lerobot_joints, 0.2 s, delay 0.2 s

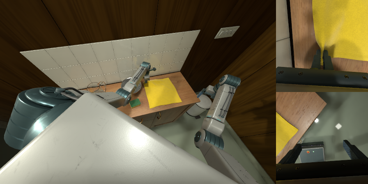R joints 37 -1 74 -1 -111 0, 680 -229 981, 0 0 -100, 0 -100 0, 110. L joints 36 6 55 9 -87 -50, 700 297 848, 6 -6 -100, -72 -69 0, 6. Torso joints 895. Camera 118 38 1593, 47 29 -83, 52 -85 0
{"right_j1.pos": 37.0, "right_j2.pos": -1.1, "right_j3.pos": 74.3, "right_j4.pos": -1.0, "right_j5.pos": -111.2, "right_j6.pos": 0.3, "right_grip.pos": 100, "left_j1.pos": 35.5, "left_j2.pos": 6.2, "left_j3.pos": 55.0, "left_j4.pos": 8.7, "left_j5.pos": -87.1, "left_j6.pos": -50.1, "left_grip.pos": 6, "t1.pos": 895.2}

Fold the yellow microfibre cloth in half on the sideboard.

{"right_j1.pos": 37.0, "right_j2.pos": -1.1, "right_j3.pos": 74.3, "right_j4.pos": -1.0, "right_j5.pos": -111.2, "right_j6.pos": 0.3, "right_grip.pos": 100, "left_j1.pos": 28.4, "left_j2.pos": 4.4, "left_j3.pos": 77.0, "left_j4.pos": 9.7, "left_j5.pos": -100.3, "left_j6.pos": -46.7, "left_grip.pos": 5, "t1.pos": 895.3}
